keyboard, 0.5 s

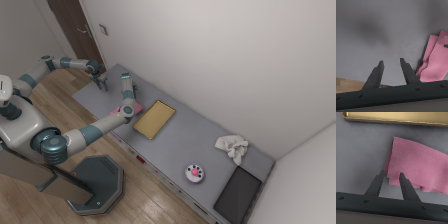R -328 1219 963, 0 100 0, -66 0 -75, 46. L -564 1141 1011, 1 100 -1, 94 -1 -34, 51. Base. Camera 1283, -1 83 56, 100 1 0

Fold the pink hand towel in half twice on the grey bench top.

R> a3 f24 w1 z3
